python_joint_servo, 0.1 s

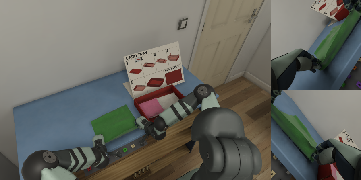R joints 109 24 55 122 54 57 -5, 517 -91 38, 36 3 -93, 93 9 36, 0, tips 12 41 101, 17 48 105, 3 44 104, -11 41 102. L joints 122 27 31 125 17 53 -27, 519 130 36, 35 -6 -93, -92 17 -36, 0, tips 12 -37 105, 19 -45 106, 4 -41 106, -11 -39 102. Torso joints 729. Base. Camera 15 195 911, 62 -33 -71, -47 -88 0
right.servo_j([1.903, 0.426, 0.957, 2.135, 0.944, 0.999, -0.091])
right.gripper.move(0.000)
right.move_thumb(0.012, 0.041, 0.101)
right.move_index(0.017, 0.048, 0.105)
right.move_middle(0.003, 0.044, 0.104)
right.move_ring(-0.011, 0.041, 0.102)
left.servo_j([2.130, 0.464, 0.536, 2.189, 0.303, 0.926, -0.470])
left.gripper.move(0.000)
left.move_thumb(0.012, -0.037, 0.105)
left.move_index(0.019, -0.045, 0.106)
left.move_middle(0.004, -0.041, 0.106)
left.move_ring(-0.011, -0.039, 0.102)
torso.move(0.729)
base.move(0.000, 0.000, 0.000)

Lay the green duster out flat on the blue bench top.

right.servo_j([1.903, 0.426, 0.957, 2.135, 0.945, 0.999, -0.091])
right.move_thumb(0.015, 0.050, 0.097)
right.move_index(0.017, 0.036, 0.100)
right.move_middle(0.003, 0.041, 0.102)
left.move_thumb(0.015, -0.061, 0.095)
left.move_index(0.016, -0.028, 0.100)
left.move_middle(0.004, -0.034, 0.102)
left.move_ring(-0.011, -0.038, 0.102)
